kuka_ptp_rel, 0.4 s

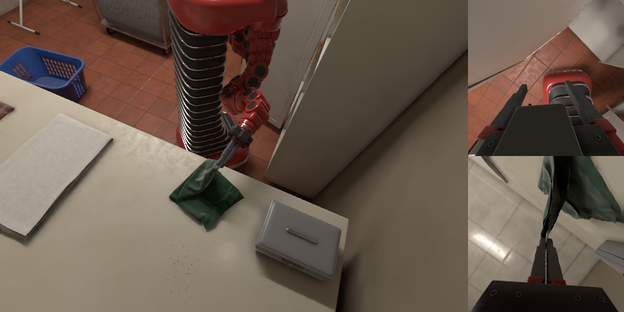R joints 104 10 29 32 7 -32 16, -255 -666 1037, -80 -56 -21, 58 -64 -51, 2. L joints -6 4 -33 36 -87 -39 -50, 407 168 697, 0 0 -100, 0 -100 0, 80. Torso joints 566. Camera -451 -1032 1750, 29 45 -84, 92 -38 12

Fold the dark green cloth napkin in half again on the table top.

R: PTP_REL {A1 -3.50, A2 -0.10, A3 1.68, A4 -0.90, A5 1.22, A6 0.31, A7 -3.91}
R: GRIP(0.0)
